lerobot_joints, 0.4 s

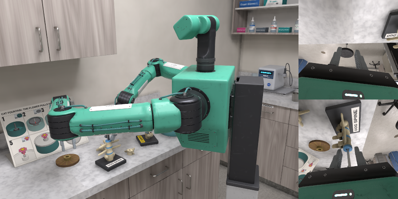R joints 96 30 -109 117 71 -41 29, 514 29 147, 22 52 -82, -92 38 0, 36. L joints 87 27 -93 77 92 -112 -171, 623 205 155, -34 31 -89, -67 -74 0, 38. Torso joints 755. Base. Camera -117 1036 679, 36 -89 -28, -93 -37 -3
{"right_j1.pos": 96.3, "right_j2.pos": 29.9, "right_j3.pos": -109.2, "right_j4.pos": 117.4, "right_j5.pos": 70.7, "right_j6.pos": -41.4, "right_j7.pos": 28.9, "right_grip.pos": 32, "left_j1.pos": 87.2, "left_j2.pos": 26.6, "left_j3.pos": -93.3, "left_j4.pos": 76.8, "left_j5.pos": 92.3, "left_j6.pos": -111.7, "left_j7.pos": -171.5, "left_grip.pos": 34, "t1.pos": 755.3, "forward.pos": 0.0, "left.pos": 0.0, "turn_left.pos": 0.0}

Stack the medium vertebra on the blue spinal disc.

{"right_j1.pos": 100.2, "right_j2.pos": 34.3, "right_j3.pos": -110.3, "right_j4.pos": 117.5, "right_j5.pos": 80.9, "right_j6.pos": -45.9, "right_j7.pos": 20.8, "right_grip.pos": 32, "left_j1.pos": 87.2, "left_j2.pos": 26.6, "left_j3.pos": -93.3, "left_j4.pos": 76.6, "left_j5.pos": 92.2, "left_j6.pos": -111.7, "left_j7.pos": -171.6, "left_grip.pos": 34, "t1.pos": 754.9, "forward.pos": 0.0, "left.pos": -0.1, "turn_left.pos": 0.0}
